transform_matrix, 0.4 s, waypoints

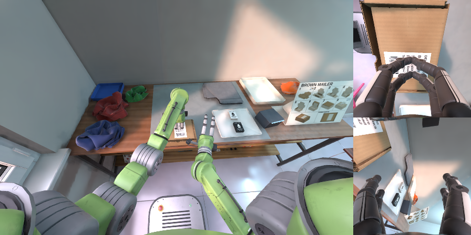R 454 -193 185, 92 -30 -24, 23 -8 97, 126, tips 18 -74 147, 18 74 147, -18 74 147, -18 -74 147. L 540 -49 97, 1 0 -100, 100 0 1, 0, tips 18 4 146, 18 -6 146, -18 -4 146, -18 6 146. Base. Head -4 52. Camera 107 -7 741, 61 -4 -79, -7 -100 0
right matrix: 0.312 0.226 0.923 0.454 0.950 -0.081 -0.301 -0.193 0.007 0.971 -0.240 0.185; gripper: 0.126; thumb: 0.018 -0.074 0.147; index: 0.018 0.074 0.147; middle: -0.018 0.074 0.147; ring: -0.018 -0.074 0.147
left matrix: -0.003 1.000 0.009 0.540 1.000 0.003 0.002 -0.049 0.002 0.009 -1.000 0.097; gripper: 0.000; thumb: 0.018 0.004 0.146; index: 0.018 -0.006 0.146; middle: -0.018 -0.004 0.146; ring: -0.018 0.006 0.146
base: 0.000 0.000 0.000
head: -0.071 0.907

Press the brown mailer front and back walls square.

right matrix: 0.313 0.226 0.923 0.454 0.950 -0.081 -0.302 -0.193 0.007 0.971 -0.240 0.185
left matrix: 0.000 1.000 -0.001 0.490 1.000 0.000 0.005 -0.043 0.005 -0.001 -1.000 0.095; thumb: 0.018 -0.018 0.133; index: 0.018 0.026 0.127; middle: -0.018 0.026 0.127; ring: -0.018 -0.024 0.127
head: -0.072 0.907
